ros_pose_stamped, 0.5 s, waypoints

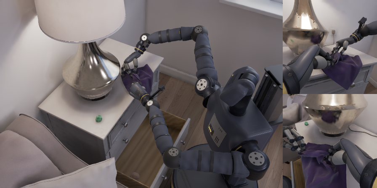R 381 -549 764, 6 60 -80, 100 -9 1, 0, tips 18 43 123, 26 53 126, 5 44 123, -6 98 123, -25 72 109. L 375 -433 785, -24 -76 -60, -67 58 -46, 0, tips 14 -42 126, 25 -48 125, 6 -52 128, -10 -43 56, -22 -42 51. Camera 692 661 2007, -19 -63 -75, -96 28 1
right_pose: {position: {x: 0.3808, y: -0.5489, z: 0.7636}, orientation: {x: -0.700, y: -0.641, z: -0.235, w: 0.210}}
right_gripper: {position: 0.0000}
right_thumb: {thumb_x: 0.0184, thumb_y: 0.0434, thumb_z: 0.1233}
right_index: {index_x: 0.0257, index_y: 0.0527, index_z: 0.1264}
right_middle: {middle_x: 0.0055, middle_y: 0.0444, middle_z: 0.1230}
right_ring: {ring_x: -0.0064, ring_y: 0.0982, ring_z: 0.1232}
right_little: {little_x: -0.0251, little_y: 0.0716, little_z: 0.1090}
left_pose: {position: {x: 0.3750, y: -0.4332, z: 0.7852}, orientation: {x: 0.282, y: -0.850, z: 0.360, w: 0.262}}
left_gripper: {position: 0.0000}
left_thumb: {thumb_x: 0.0139, thumb_y: -0.0421, thumb_z: 0.1255}
left_index: {index_x: 0.0254, index_y: -0.0482, index_z: 0.1251}
left_middle: {middle_x: 0.0064, middle_y: -0.0518, middle_z: 0.1276}
left_ring: {ring_x: -0.0101, ring_y: -0.0426, ring_z: 0.0556}
left_little: {little_x: -0.0219, little_y: -0.0418, little_z: 0.0509}

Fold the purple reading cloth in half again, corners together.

right_pose: {position: {x: 0.3804, y: -0.5497, z: 0.7622}, orientation: {x: -0.700, y: -0.658, z: -0.158, w: 0.228}}
right_thumb: {thumb_x: 0.0196, thumb_y: 0.0721, thumb_z: 0.1077}
right_index: {index_x: 0.0179, index_y: 0.0328, index_z: 0.1176}
right_middle: {middle_x: 0.0046, middle_y: 0.0337, middle_z: 0.1160}
right_ring: {ring_x: -0.0074, ring_y: 0.0948, ring_z: 0.1239}
right_little: {little_x: -0.0270, little_y: 0.0753, little_z: 0.1093}
left_pose: {position: {x: 0.3755, y: -0.4340, z: 0.7844}, orientation: {x: 0.282, y: -0.850, z: 0.359, w: 0.262}}
left_thumb: {thumb_x: 0.0198, thumb_y: -0.0804, thumb_z: 0.1063}
left_index: {index_x: 0.0177, index_y: -0.0312, index_z: 0.1164}
left_middle: {middle_x: 0.0040, middle_y: -0.0300, middle_z: 0.1141}
left_ring: {ring_x: -0.0106, ring_y: -0.0421, ring_z: 0.0557}
left_little: {little_x: -0.0213, little_y: -0.0410, little_z: 0.0513}
